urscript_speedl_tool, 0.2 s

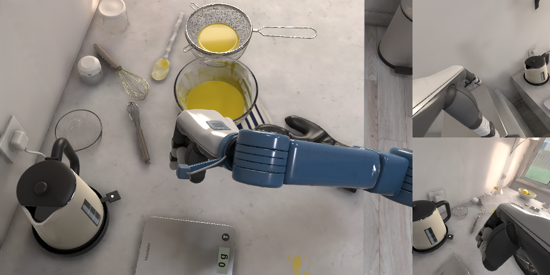R -57 825 397, -37 92 -9, -25 -1 97, 0, tips 30 63 114, 24 68 177, 9 62 105, -14 57 94, -32 55 85. L -190 546 -26, 0 100 0, 99 0 -17, 136, tips 21 15 175, 30 -148 177, 6 -149 178, -18 -150 173, -40 -147 146. Camera 1052, 0 87 49, 100 0 0

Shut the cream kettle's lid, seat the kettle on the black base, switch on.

speedl(in_tool([-0.039, -0.040, -0.138, 0.00, 0.00, 0.00]), a=5) # right
rq_move(255) # right
set_thumb([0.000, 0.000, 0.000]) # right
set_index([0.000, 0.000, 0.000]) # right
set_middle([0.000, 0.000, 0.000]) # right
set_ring([0.000, 0.000, 0.000]) # right
set_little([0.000, 0.000, 0.000]) # right
speedl(in_tool([0.000, 0.000, 0.000, 0.00, 0.00, 0.00]), a=5) # left
rq_move(0) # left
set_thumb([0.000, 0.000, 0.000]) # left
set_index([0.000, 0.000, 0.000]) # left
set_middle([0.000, 0.000, 0.000]) # left
set_ring([0.000, 0.000, 0.000]) # left
set_little([0.000, 0.000, 0.000]) # left
